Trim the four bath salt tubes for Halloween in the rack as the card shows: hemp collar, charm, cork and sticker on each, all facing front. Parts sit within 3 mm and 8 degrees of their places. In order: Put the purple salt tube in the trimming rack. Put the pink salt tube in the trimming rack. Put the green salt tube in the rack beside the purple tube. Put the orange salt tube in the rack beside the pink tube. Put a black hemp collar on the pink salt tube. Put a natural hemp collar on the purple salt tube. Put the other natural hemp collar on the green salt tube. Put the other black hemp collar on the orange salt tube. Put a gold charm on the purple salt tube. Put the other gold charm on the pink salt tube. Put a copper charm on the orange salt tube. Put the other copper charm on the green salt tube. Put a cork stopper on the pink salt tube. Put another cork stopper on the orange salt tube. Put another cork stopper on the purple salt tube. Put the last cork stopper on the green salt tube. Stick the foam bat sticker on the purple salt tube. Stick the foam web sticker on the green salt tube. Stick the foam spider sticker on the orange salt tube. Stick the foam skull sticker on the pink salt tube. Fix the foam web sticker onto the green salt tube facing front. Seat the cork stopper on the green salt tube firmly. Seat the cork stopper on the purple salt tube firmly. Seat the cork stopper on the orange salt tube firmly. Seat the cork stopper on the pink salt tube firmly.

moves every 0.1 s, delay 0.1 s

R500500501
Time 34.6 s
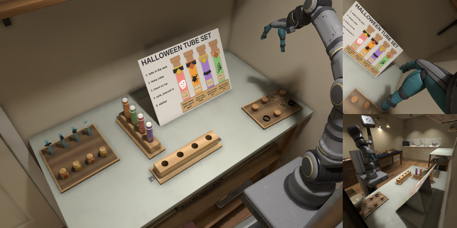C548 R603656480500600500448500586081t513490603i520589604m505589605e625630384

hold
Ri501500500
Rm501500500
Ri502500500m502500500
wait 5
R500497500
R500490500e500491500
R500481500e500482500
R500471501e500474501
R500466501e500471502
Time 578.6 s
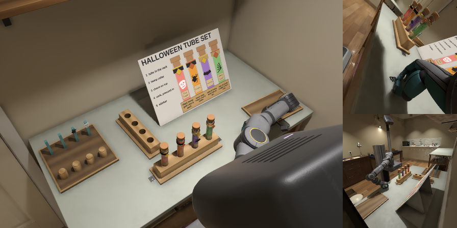C548 R590742439494600500400494501000t515532590i516543591m505536562e570683383

Rt500500499
Rt500501499i500497499m500500499
R500498500t500499499i500500499
R500496500t500495500i499506500m501500500
R500495500t500491500i499512500m500500501
Rt500490501i499512500
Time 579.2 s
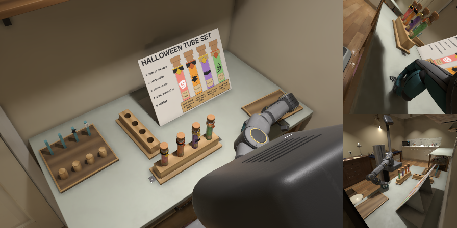C548 R589742439494600500400494501000t514532590i516544591m505536561e570683383

R499497497500497500500
R499497492500492501500t500496500i499504500
R499497491500491501500
R499499494
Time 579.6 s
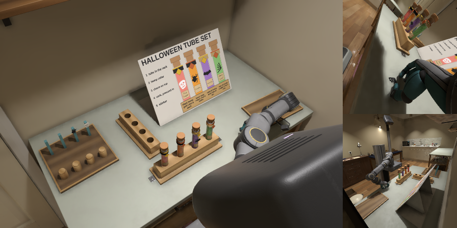C548 R589741439494600500400494500010t514523591i515555591m505536562e569682383

hold
R500501499500498500500
hold
hold
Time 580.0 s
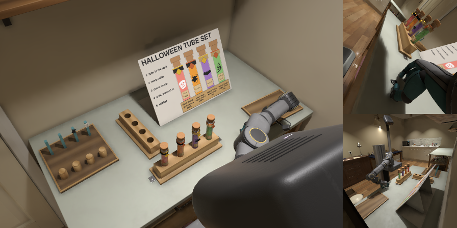C548 R589741437493600499401493492011t514522590i514556592m505536562e570682383

hold
R500502501
R500504501
hold
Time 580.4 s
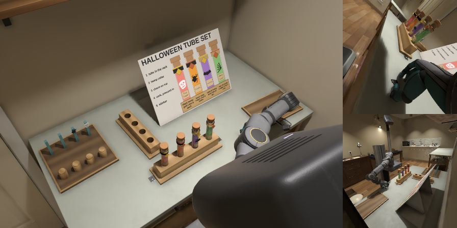C548 R589741437493600499401493492011t514522590i514556592m505536562e570683383

R499504500
hold
hold
hold
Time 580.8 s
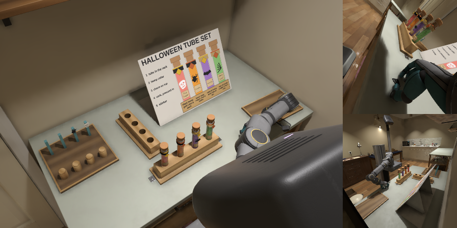C548 R589742437493600500401493492011t514522590i514556592m505536562e571683382

hold
R500500500
R500501500
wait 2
R499501500
hold
R499502500
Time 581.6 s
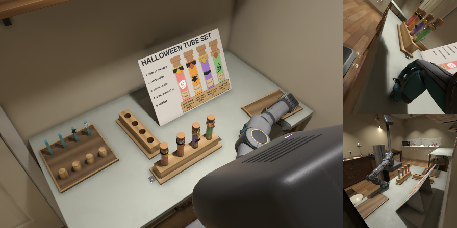C548 R589743437493600500401493492012t514522590i514556592m505536562e571684382

hold
hold
Rt500500501
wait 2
R499501500t500505501i500495500
hold
Ri501495500
R499500500i501495500
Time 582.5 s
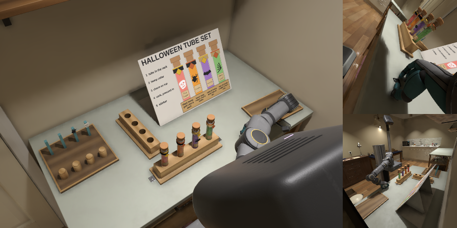C548 R589743437493600500401493492006t514526590i515553592m505536562e571684382

Ri501495500
Rt500501500i500495500
Rt500497500i500495500
Rt500500499i500498499
R500501500t501501499i501498498m500500498
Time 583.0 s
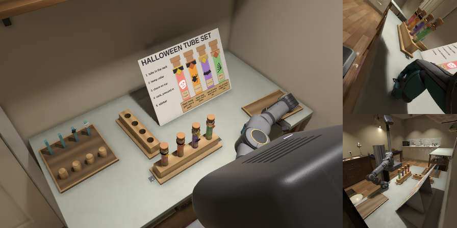C548 R589743437493600500401493492003t514527591i515548592m505536562e570684382

Rm500500497
Rt501503499i501497498
Ri500496499m500500497
Rt500502500
hold
R500501500m500501498
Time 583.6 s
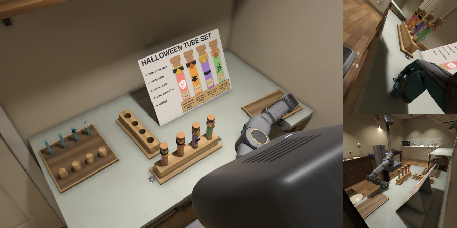C548 R589743437493600499401493492003t514527590i515548592m505536558e570684382

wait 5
R500500500
hold
R500501500
hold
hold
R500500500
R501500501
hold
hold
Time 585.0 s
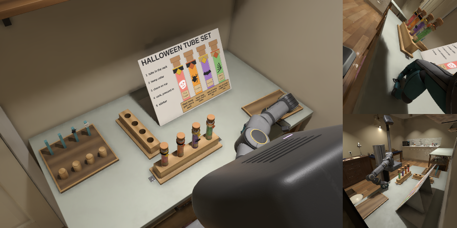C548 R589743437493600499401493492003t514527590i515548592m505537556e570684382

R500499500
hold
hold
Ri501498499
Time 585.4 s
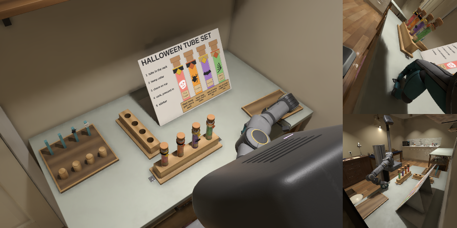C548 R590743437493600500401493492003t514527591i515548592m505537556e571684382

R500498500m500500501
hold
R500497500
R499496500
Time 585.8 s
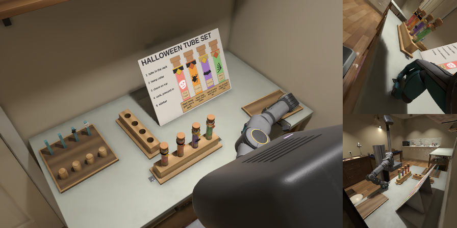C548 R590743437493600500401493492003t514526591i516548592m505537557e571683382

R499494500
R499494500
R500495500
hold
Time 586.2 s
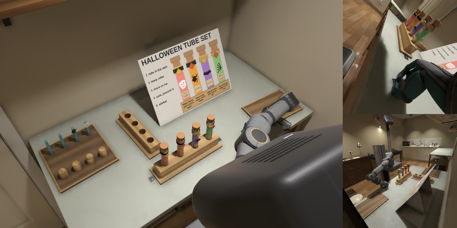C548 R589741437493600499401493492003t514526591i516548592m505537557e570683383

hold
hold
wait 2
R499497499499505499500
R498494498498511497500
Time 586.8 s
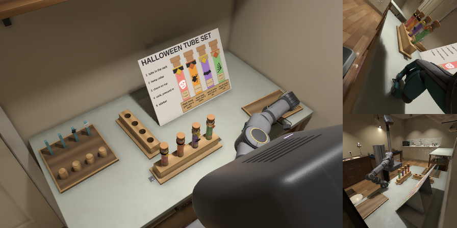C548 R590741437493600499401493492003t514526591i516548592m505537557e570682383

R498491497496517496500e472480507
R498490497495522495500e472474506
R498488497493524496500t501503499i500497499e478475504
R498488497492525499500e484479502
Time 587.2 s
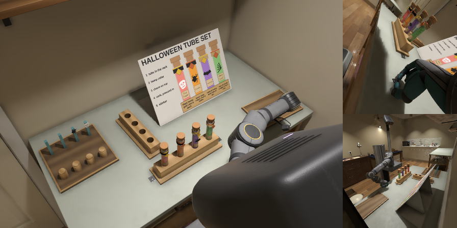C548 R589739436495600498400495503003t514526591i516548592m505537557e564678384

R499487498491525501500
R501487499490525504500
R502487499490525505500
R502487499490525506500
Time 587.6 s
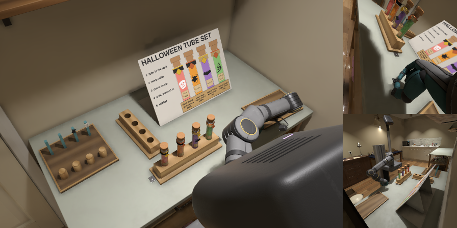C548 R589735435496600491404498529003t515526591i516547592m505537557e560672385

R502487499491525505500
R502486499491524506500
R502487500491524506500
R503488501491524507500
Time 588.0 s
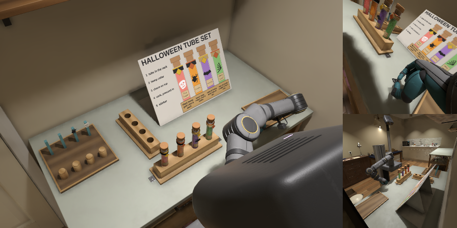C548 R590731435486597483417497555003t515526591i516547592m505537557e559669384

R505489502491524509500
R506490502492524510500
R508490503493524512500
R509491504494523513500
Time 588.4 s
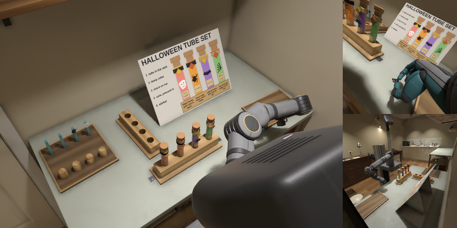C548 R590728435475594479431498572003t515526591i516547592m505537557e561667384

R511492505494523514500
R511493505495522515500
R512493505496522515500
R512494505496522516500
